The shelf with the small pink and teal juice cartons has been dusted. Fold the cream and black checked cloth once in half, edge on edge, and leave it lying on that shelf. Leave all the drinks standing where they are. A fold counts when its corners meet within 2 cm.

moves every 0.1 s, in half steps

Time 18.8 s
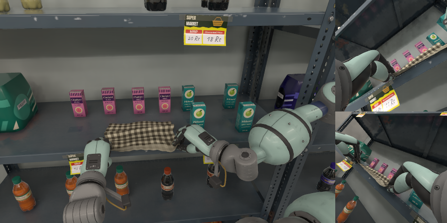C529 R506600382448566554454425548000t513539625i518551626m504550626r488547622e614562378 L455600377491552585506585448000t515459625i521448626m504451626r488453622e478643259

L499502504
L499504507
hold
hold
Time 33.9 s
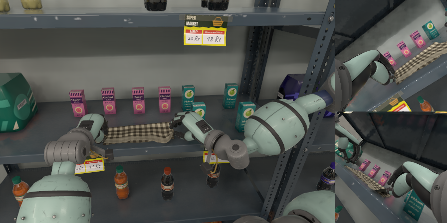C529 R505593392447558562462419544010t515535624i521559625m504559625r487559622e612551372 L450594386499581558501558419008t515464624i521442625m504442625r488442622e458617271

R519480459505500504500t500496500i500504500m500504500r500505500 L492478458491500498500t500504500i500496501m500496500r500496500e494482501
R518476455505500504500t500499500i500501500m500501500r500501500 L490472454490500500500t500501500i500499500m500499500r500499500e493478499
R518470451505500504500t500496500i500504500m500504500r500504500e509500505 L492466453490500500500t500504500i500496500m500496500r500496500
R519466446505500504500t500499500i500501500m500501500r500501500e513506510 L488462450490500500500t500501500i500499500m501500500r500499500
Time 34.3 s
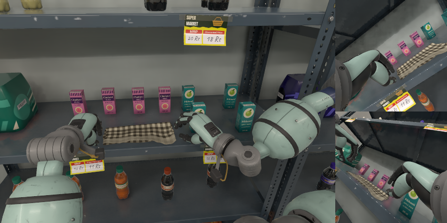C529 R509588383446554564465416541016t515531624i521562625m504562625r487563622e613548371 L448589377499585553501553415014t515467624i521439625m504439625r488438622e458616270

R519460444505500504500t500496500i500504500m500504500r500504500e511510511 L488456447490500500500t500504500i500497500m500497500r500496500
R519456441505500504500t500493500i500507500m500507500r500506500e509504507 L488452444490500500500t500506500i500494500m500494500r500494500
R514468457t500490500i500510500m500510500r500509500e508502506 L491466460t500509500i500491500m500491500r500491500
R506486482502500501500t500491500i500508500m500508500r500508500 L496486482t500510500i500490500m500490500r500490500
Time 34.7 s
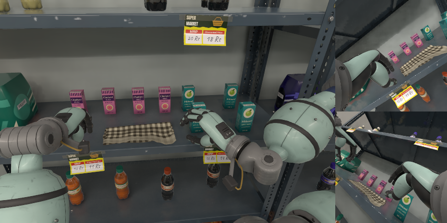C529 R513580372444551565467414539030t515525624i521570625m504570625r487570622e614547371 L445581367499588548501548412026t515474625i521432625m504432625r488432622e457613271

L500498497498500499500
hold
hold
R500498497 L501498496
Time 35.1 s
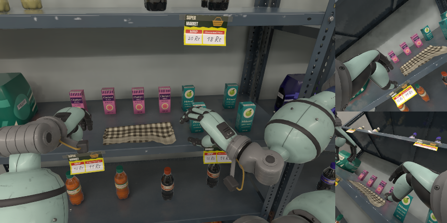C529 R513580372444551565467414539040t515519624i521574625m504574625r487575622e614547371 L445581367500588547502547412040t515480624i521426625m504426625r488425622e457612271

hold
hold
hold
hold
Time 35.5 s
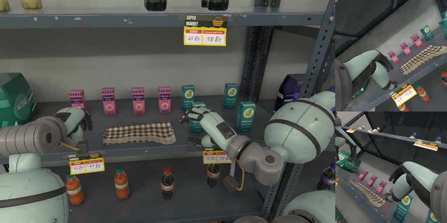C529 R513580372444551565467414539040t515519624i521574625m504574625r487575622e614547371 L445581367500588547502547412040t515480624i521426625m504426625r488425622e457613271

hold
hold
hold
hold
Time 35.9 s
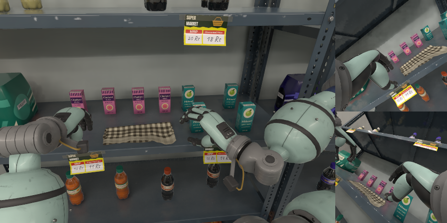C529 R513580372444551565467414539040t515519624i521574625m504574625r487575622e614547371 L445581367500588547502547412040t515480624i521426625m504426625r488425622e457613271

done
